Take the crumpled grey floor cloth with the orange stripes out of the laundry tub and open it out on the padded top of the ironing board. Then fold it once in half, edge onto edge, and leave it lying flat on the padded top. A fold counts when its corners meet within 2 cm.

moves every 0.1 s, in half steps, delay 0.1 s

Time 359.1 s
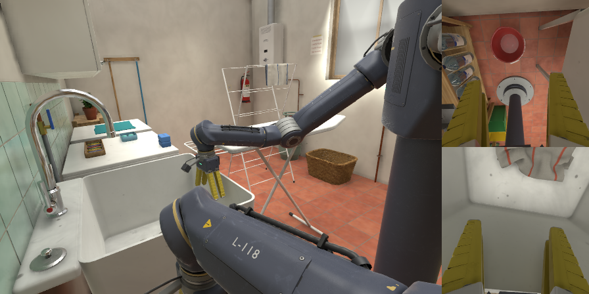C518 R481610454500600500445500584110e563561477 L488609320500600500445500584110e544534257

hold
R498466499 L495468507
R497414498 L491420516
R499380502498498503500 L487390525
R501374508495498507500e481454550 L486388530500504500496
R512380521491494513500e497450594 L483398542501510498500
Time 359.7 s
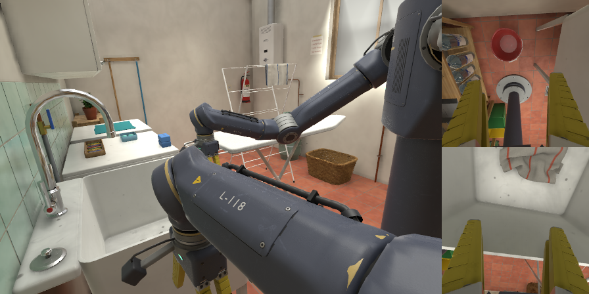C518 R481589454497600499444499583110e560555483 L485589325499600500446500584107e539526257

R528386537482490522500e525460621 L477410557500516497492
R544396551472486529500 L474426577498524499500
R551408563465484532500 L470442594500532500490
R558420571461482531500e591538579 L467456604500536500500
R564428580460482533500e600548564 L466466610500538500494
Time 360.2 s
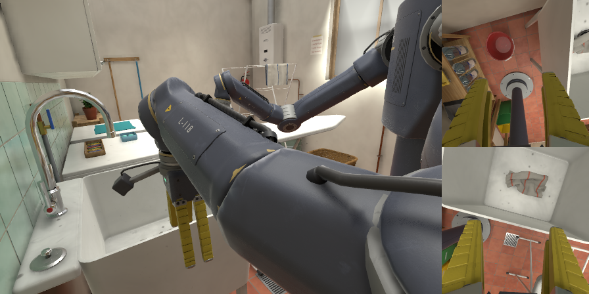C518 R492562468472592473434502575110e576554510 L478571346500600500468500595091e522526273

R568434583456482535500e605550553 L468476614499536502500
R570436584456480535500e602544543 L470484614499532504500
R571436587456480535500e593536535 L470494614499530504500e448524608
R571436587456480535500e584530528 L472502615499528504496e458528610
R571436590456482535500e574522523 L472510618501528506500e466528613
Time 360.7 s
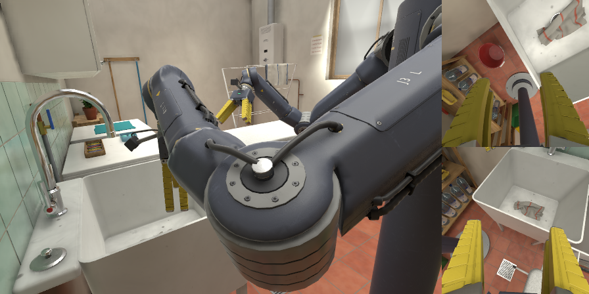C518 R511544490455562435421506561110e601565521 L470567376497600500498500600085e507532302

R571436590456482535500e565514522 L472514618501526508500e475530615
R572436588456480535500e557506523 L472514618501524508500e484532616
R571436587456480535500e547500524 L472516618501524508500e491532619
R554452565467486526500 L480512587501518506500e498524589
R527476531484494513500 L492506539500508503497
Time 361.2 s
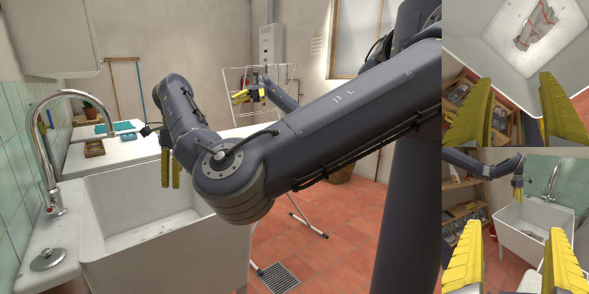C518 R528529512455520413411501546110e615566527 L463571406493600501520500598085e502539331

L497502505500500503497
hold
hold
R500500500 L501500498
hold
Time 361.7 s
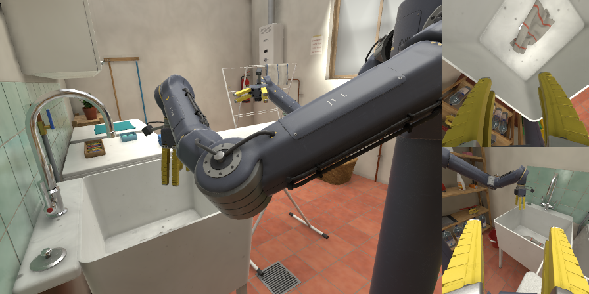C518 R529528513455517412411500545110e615567527 L463571407492600502520500598083e502539332

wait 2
L500500500
L503502507500502500500
L507502515501504498500e497492505
L511502523501506498500e491484509
L514502529500508497500e489478512
L519506538501508496500e487474518
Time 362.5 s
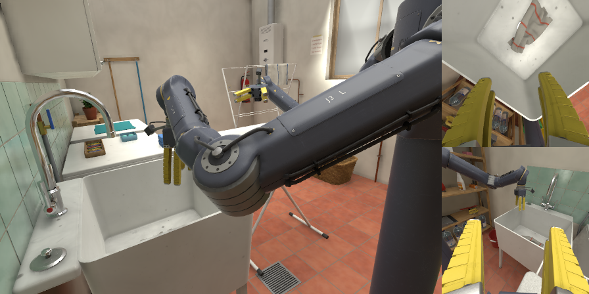C518 R529528513456517412411500545110e615567527 L464571411493600502523500597083e501536334

L523508543501510496500e484468518
L523508543501510496500e483462520
L523510543501510496500e483458524
L523512543498512496500e483454524
L521514542500512497500e481450526
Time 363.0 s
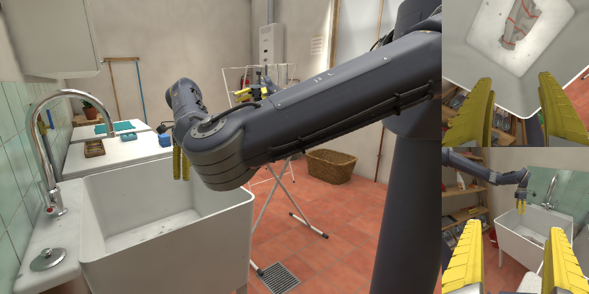C518 R529528513456517412411500545110e615567527 L470574422497600502532499595083e496526340

L518516537500510497500e483444524
L509518529498508499500e484442523
L501518523499508502500e487440522
L496518517499508502500e488438521
L487518508499506504500e489436519
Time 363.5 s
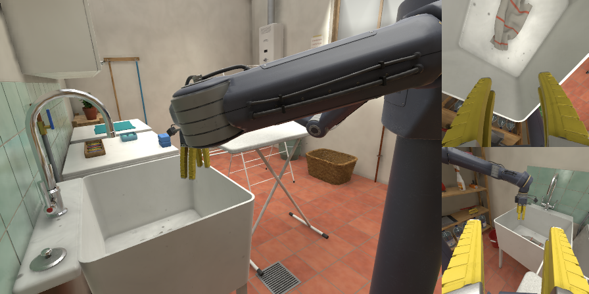C518 R529528513456517412411500545110e615567527 L473579431497600500540501591083e492510347

L477514501499504504500e492436519
L469510495500502507500e493436517
L463506491499502509500e497438515
L456504486500502510500e498442513
L454500482500500510500e499444509
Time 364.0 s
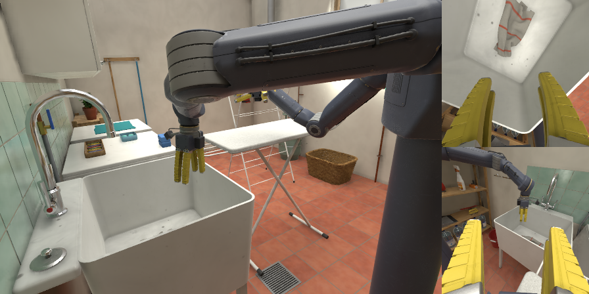C518 R529528513456517412411500545110e615567527 L465582430490600498543506590083e491493352

L453496479500500510500e501450508
L455492480500500510500e503456507
L458492483500500510500e503462507
L464492484500500510500e502468504
L470492486500500507500e502474504
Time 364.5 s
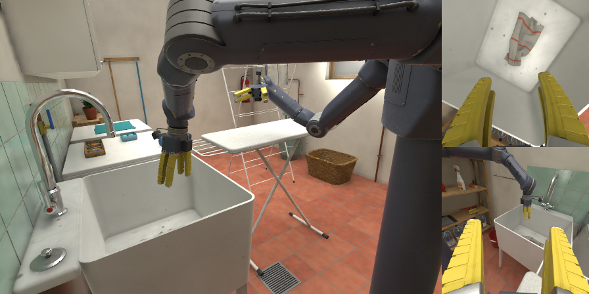C518 R529528513455517412411500545110e615567527 L453581425481598499542509590083e491482354

L481494489e502482501
L489494495500500503500e502490501
Le500496500
hold
hold
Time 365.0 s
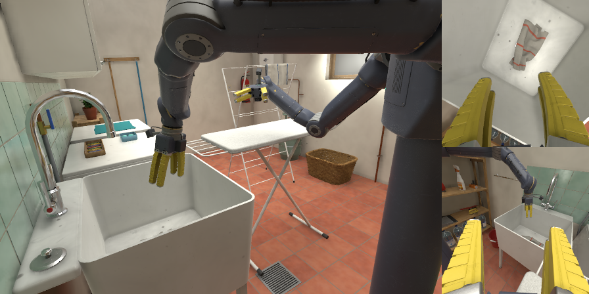C518 R529528513455517412411500545110e615567527 L450580423478598499542510590083e491480354

L500502500
L498508499
L497522500500500497500
L494542501500498497500e500528517
L492564501499498494500e501542526
L490582500499498494500e502558528
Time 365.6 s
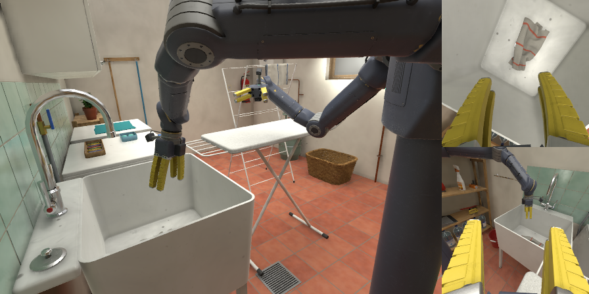C518 R529528513455517412411500545110e615567527 L449586423480598498542510590083e491486357

L490600497501496496500e505572531
L491614496501498496500e510582534
L492624494500498497500e516592536
L497630493500498497500e522600538
L501632491e528602537
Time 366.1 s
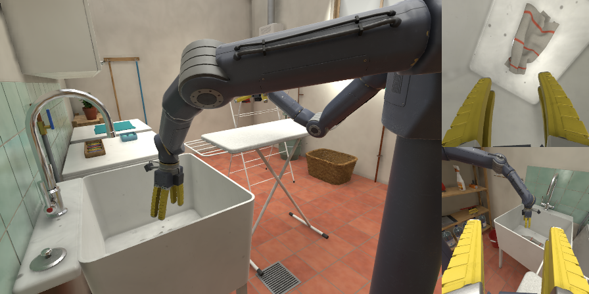C518 R529528513455517412411500545110e615567527 L446616422486599497540508591083e495509367

L505630489e534602534
L509624487502500504500e540598531
L512616486501502506500e542592527
L515604486501504506500e546586525
L518592488501504506500e545576520
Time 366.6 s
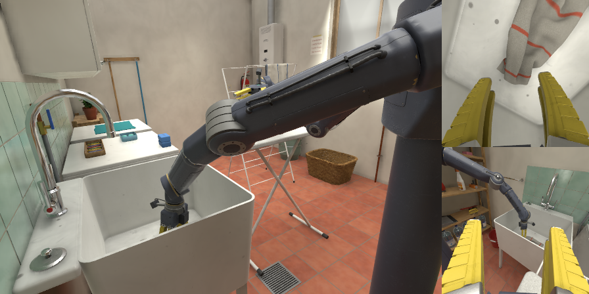C518 R529528513455517412411500545110e615567527 L449649419485599498541508591083e506536375

L516576492501502508500e542564517
L515562493501502508500
L513546495501502506500
L508530496
L504516498500502503500
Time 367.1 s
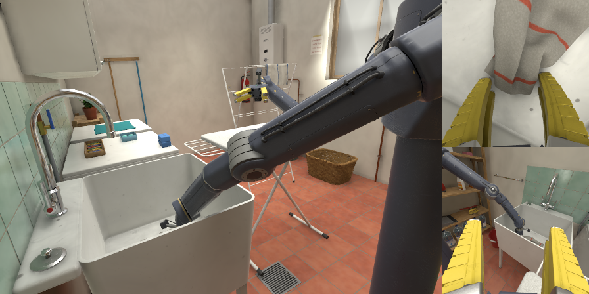C518 R529528513455517412411500545110e615567527 L453666416481598499542509590083e515550379

hold
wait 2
L500500500500500500460
L500500500500500500460
L502500501500500500460
hold
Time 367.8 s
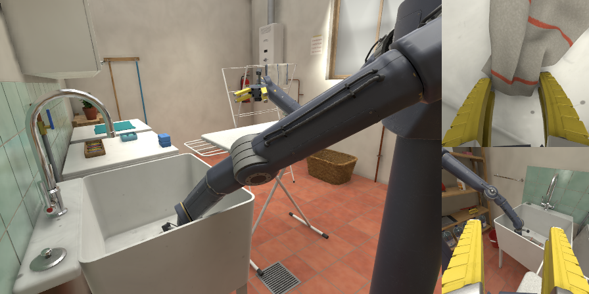C518 R529528513455517412411500545110e615567527 L454667416480598499543509590083e515550378

hold
L500500500500500500460
L498500499500500500490
L500500500500500500490
L500500500500500500490
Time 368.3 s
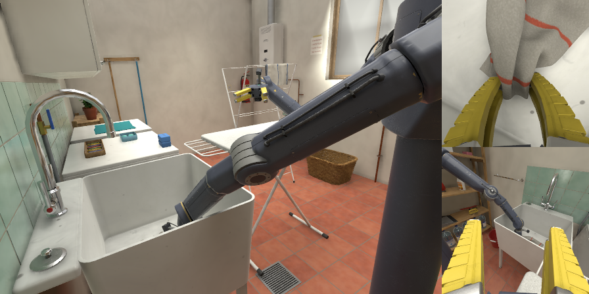C518 R529528513455517412411500545110e615567527 L453667416480598499543510590041e515550378

L500500500500500500490
L500500500500500500490
L500500500500500500490
L500500500500500500490
L500500500500500500490
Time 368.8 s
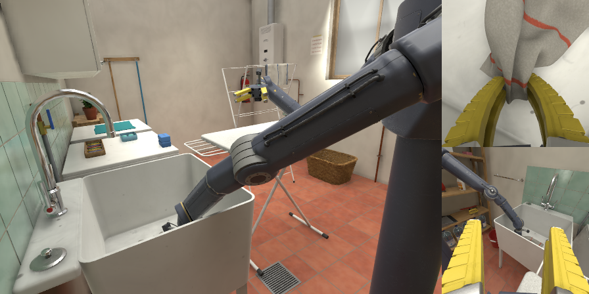C518 R529528513455517412411500545110e615567527 L454667416480598499543510590035e515550378

L500500500500500500490
L500500500500500500490
L500500500500500500490
L500500500500500500490
L500500500500500500490
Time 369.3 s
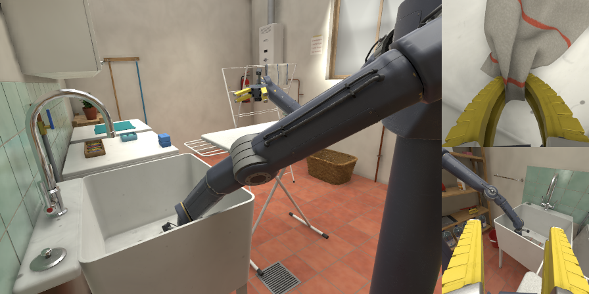C518 R529528513455517412411500545110e615567527 L454667416480598499543510590018e515550378

L500500500500500500491
L500500500500500500493
L500500500500500500495
hold
hold
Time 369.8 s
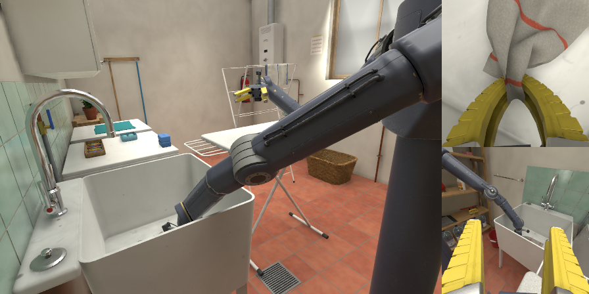C518 R529528513455517412411500545110e615567527 L454667416480598499543510590005e515550378

hold
hold
L500500500500500500490
hold
hold
hold
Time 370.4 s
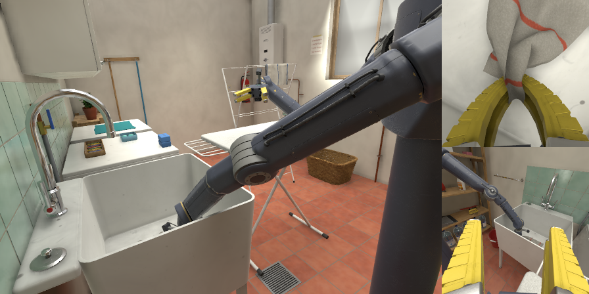C518 R529528513455517412411500545110e615567527 L453667416480598499543510590003e515550378

L500472500
L500444500
L498414499e430396460
L501392498e433380460
L500372503498502496500e442368468
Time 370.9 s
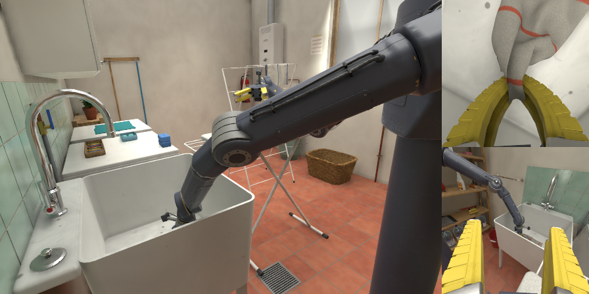C518 R529528513455517412411500545110e615567527 L453650417479598500543510590003e501528371

L508366506497508493500e455372473
L515368513495516489500e467384474
L522370521494524484500e477398477
L527370527494530481500e486410482
L529370528491532481500
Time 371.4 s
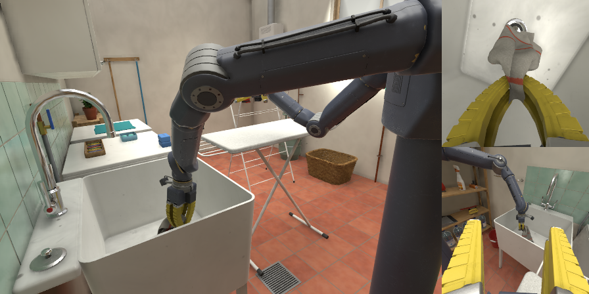C518 R529528513456517412411500545110e615567527 L458615421488599499558508581003e493497365

L531372529491534481500
L532372530491534481500
L534372529491534481500e505426506
L535372530490534483500e509426519
R496496488500502500500 L536374533486534485500e515430528
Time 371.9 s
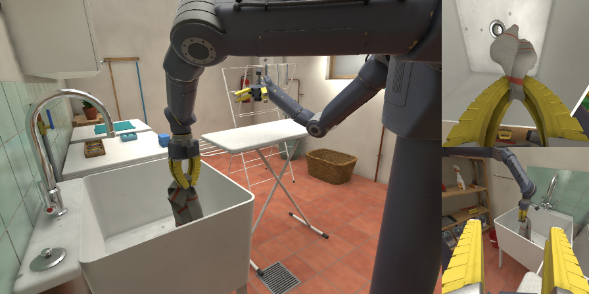C518 R529528513456517412411500545110e615567527 L467581428501600493581503559003e493477364

R490492466499508502500 L539376535485536487500e519432538
R486488451499510502500 L542376535484538488500e526430546
R487488449499512502500 L543376536481538492500
R487486449499512502500 L545378537479538492500
R486488448496512502500 L547378538479538492500
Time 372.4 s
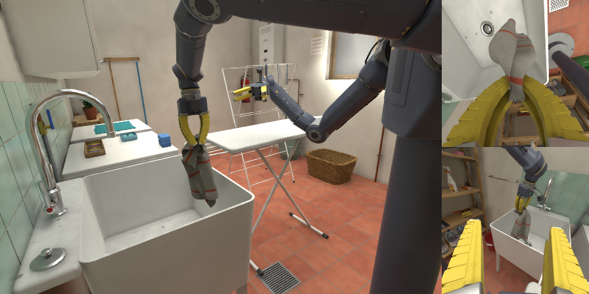C518 R526525501448516416415500553110e612573518 L478548438504597477596502528003e500458376

R486488448496510502500e479526453 L547384538480538493500
R487488449499510502500e478524452 L547392541479538495500
R489490463499508502500 L554404546478538497500
R496494485 L558420549480540498500
L554440546483536500500e548476561
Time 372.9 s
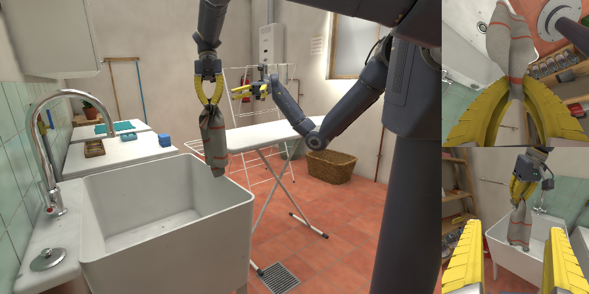C518 R523522491441514420420500559110e608578508 L491521449496591459600501492003e514444393

L544458539486528500500e526502543
L538470532487524501500e499536529
L529476528490522503500e480562515
L513486516e481548506
L502498504
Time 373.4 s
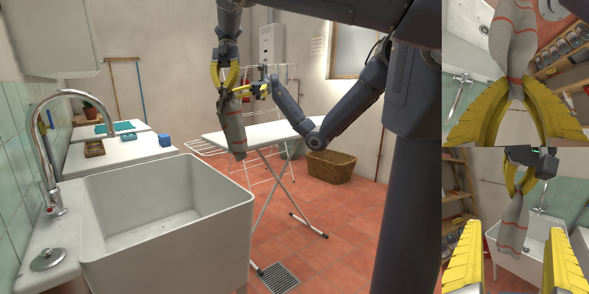C518 R523522491441514420419500559110e608578509 L500513457485587453596501471003e514451399

L500502500500500500500
hold
hold
hold
hold
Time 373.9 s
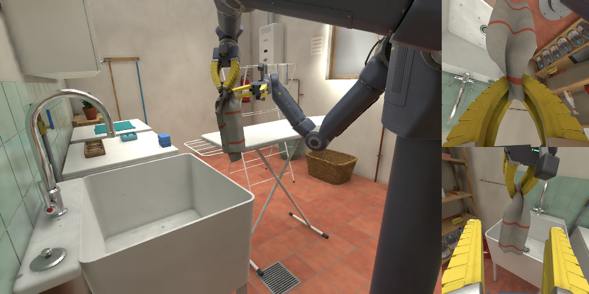C518 R523522491441514420419500559110e608578509 L500513457485587453596501471003e514452399

hold
hold
hold
hold
hold
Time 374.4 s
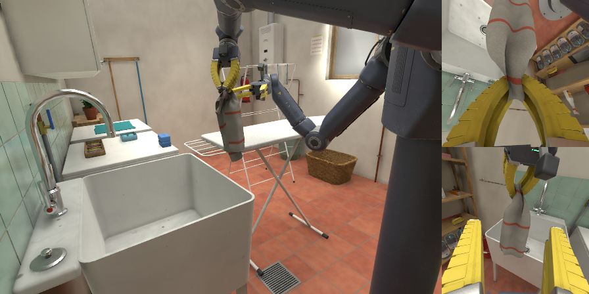C518 R523522491441514420419500559110e608578509 L500513457485587453596501471003e514452399

hold
hold
hold
hold
hold
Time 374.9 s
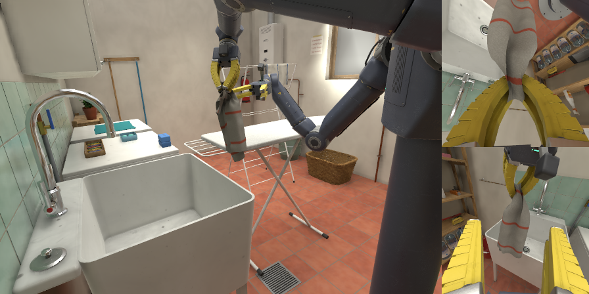C518 R523522491441514420419500559110e608578509 L500513457485587453596501471003e514452399

hold
hold
hold
hold
hold
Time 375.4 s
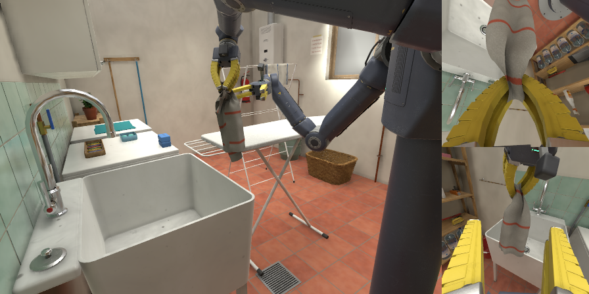C518 R523522491441514420419500559110e608578509 L500513457485587453596501471003e514452399

hold
hold
hold
R473506466500500500496
R446512432500500500492e451512441
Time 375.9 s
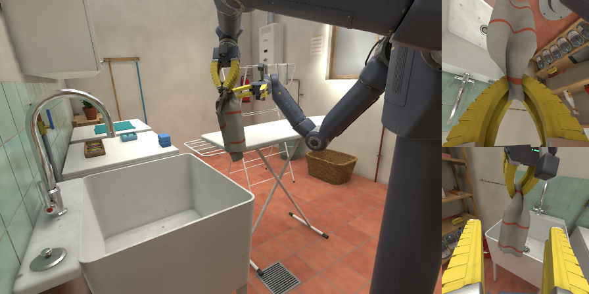C518 R521523489441514420420500559110e606578507 L500513457485587453596501471003e514452399

R433514415e439512424
R436512420500502500480e443510425
R442512429e451506431
R449510437500500500470e459504437
R462508451e467502450
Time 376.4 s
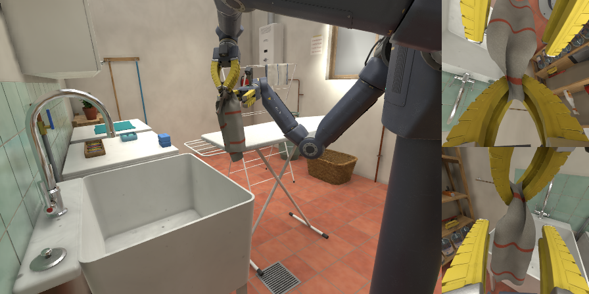C518 R505526468441514420419500559085e592581488 L500513457485587453596501471003e514452399

R472506463e478500462
R487504481
R496500492
hold
R500500500500502500490
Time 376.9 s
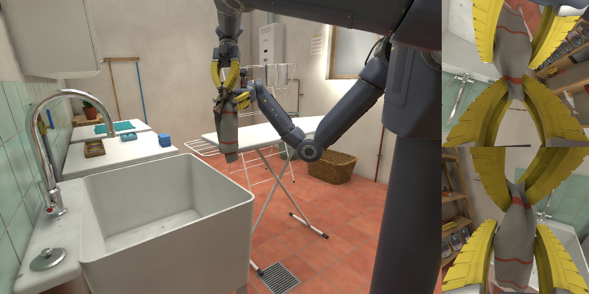C518 R501527463441514420419500559067e589581483 L500513457485587453596501471003e514452399

R500500500500500500490
R502500501500500500490
hold
R500500500500500500490
R498500499500500500490
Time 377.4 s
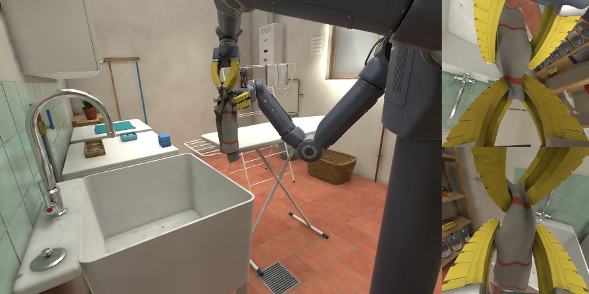C518 R501527463441514420420500560058e589581483 L500513457485587453596501471003e514452399

R500500500500500500490
R500500500500500500490
R500500500500500500490
R500500500500500500490
hold
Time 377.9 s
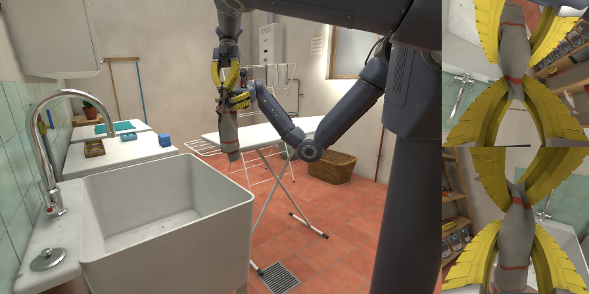C518 R501527463441514420420500560037e589581483 L500513457485587453596501471003e514452399

hold
R500500500500500500490
R500500500500500500490
R500500500500500500490
R500500500500500500490
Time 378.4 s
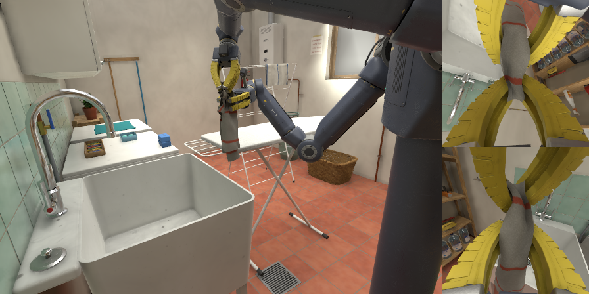C518 R501527463441514420420500560023e589581483 L500513457485587453596501471003e514452399

R500500500500500500490
R500500500500500500490
R500500500500500500492
R500500500500500500493
R500500500500500500495
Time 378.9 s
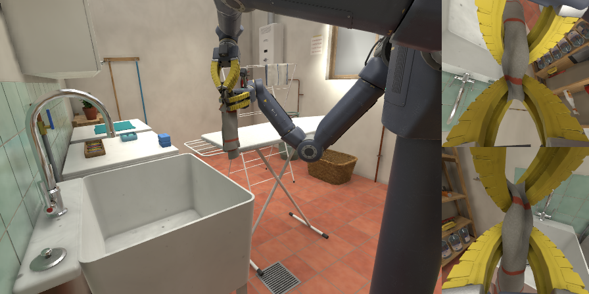C518 R501527463441514420420500560009e589581483 L500513457485587453596501471003e514452399

R500500500500500500495
hold
hold
hold
hold
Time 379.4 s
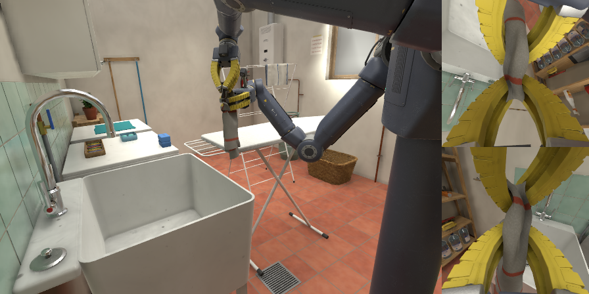C518 R501527463441514420420500560006e589581483 L500513457485587453596501471003e514452399

hold
hold
hold
hold
hold
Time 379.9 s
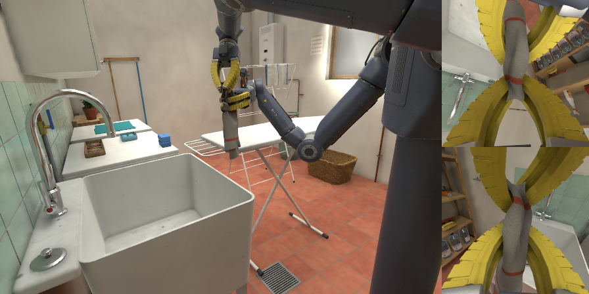C518 R501527463441514420420500560006e589581483 L500513457485587453596501471003e514452399

hold
hold
hold
hold
hold
hold
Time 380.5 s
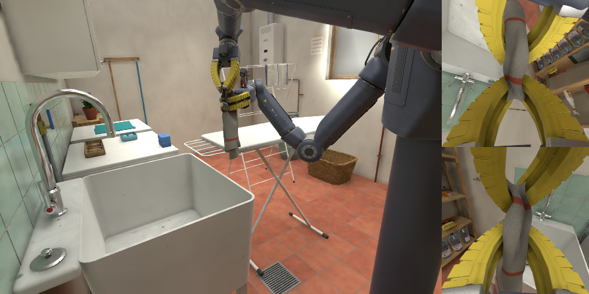C518 R501527463441514420420500560006e589581483 L500513457485587453596501471003e514452399

hold
L500500500500500500540
L500500500500500500540
L500500500500500500540
L500500500500500500540
L500500500500500500540
L500500500500500500533
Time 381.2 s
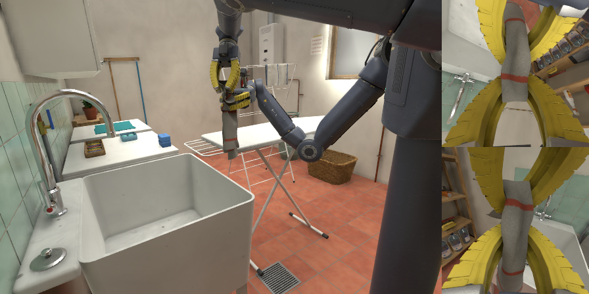C518 R501527463441514420420500560006e589581483 L500513457485587453596501472035e514452399

hold
hold
hold
hold
hold
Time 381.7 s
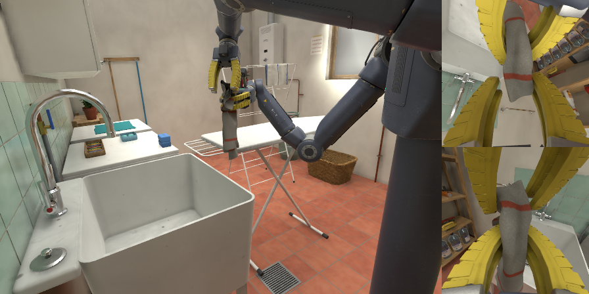C518 R501527463441514420420500560006e589581483 L500513457485587453596501472057e514452399

hold
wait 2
L501498496501498498500
L502486460515484493500e479462436
R500500500 L498474417533466492510e453442363
R510496531503520492500e514504512 L491478385540456496500
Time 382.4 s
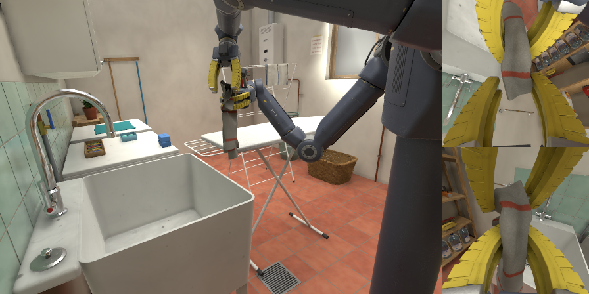C518 R501527464441514420420500560006e589581483 L500511452491590458598500479057e509445386

R522490579507548483500e531508529 L489500377535452503521
R533486612511566478500e538504547 L491514375530450506500
R538486616512570477500e534496556 L488518371527448507532
R540488612510570475500e530490561 L488520371525448506500
R546488611507570476500e527480569 L490522373524450507523
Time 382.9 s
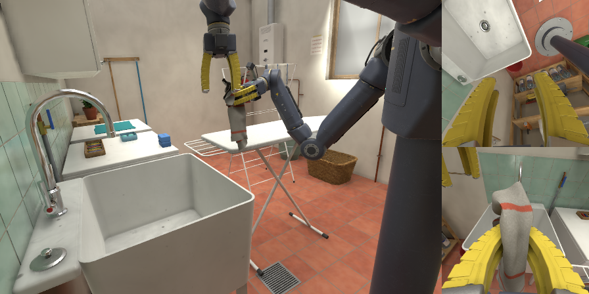C518 R508524487415531458458505590006e598581495 L497513418498599486597506525082e500445337

R553490609505570476500e526472577 L488522371523450509500
R561492605503570475500e526464585 L488522371523450509513
R567494599502568477500e527454590 L489522377523452509500
R571494593499566477500e534442600 L490520380521454508500
R572496581497560480500e543432609 L493516409517464504500
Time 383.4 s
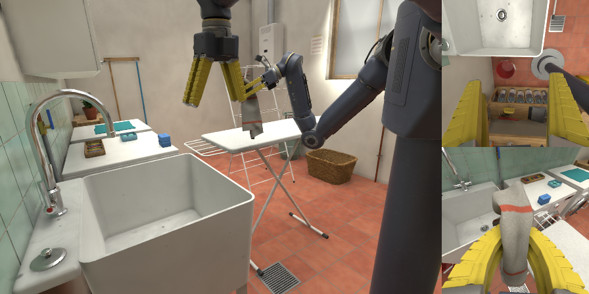C518 R524522514415550515520505598006e606571517 L494519385491599506575503566110e509455291

R567498568494552484500e554418614 L497508459
R563502560494546484500e569396623 L499502494500496500500
R563502557493544485500e582370630
R565500554490544486500e589348623
R568500553489544487500e586338603
